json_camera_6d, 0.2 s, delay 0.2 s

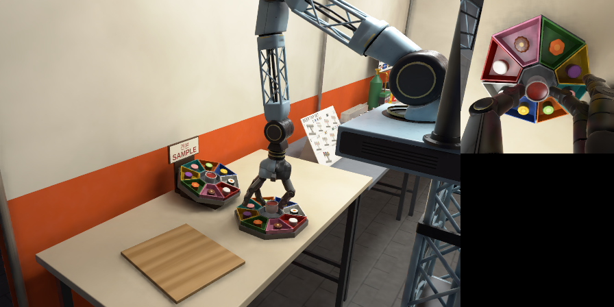R 154 178 1385, -5 94 35, -97 -13 21, 42, tips 0 -34 175, 30 95 176, 0 31 178, -30 99 175. Camera 717, 1 -94 -34
{"arm": {"position": [0.154, 0.178, 1.385], "rotation": [-0.238, 0.331, -0.913, -0.970, -0.126, 0.208], "gripper": 0.042, "thumb": [0.000, -0.034, 0.175], "index": [0.030, 0.095, 0.176], "middle": [0.000, 0.031, 0.178], "ring": [-0.030, 0.099, 0.175]}}

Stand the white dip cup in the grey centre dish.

{"arm": {"position": [0.152, 0.192, 1.390], "rotation": [-0.238, 0.331, -0.913, -0.970, -0.126, 0.207], "gripper": 0.028, "thumb": [0.000, -0.026, 0.174], "index": [0.030, 0.095, 0.176], "middle": [0.000, 0.020, 0.175], "ring": [-0.030, 0.098, 0.175]}}
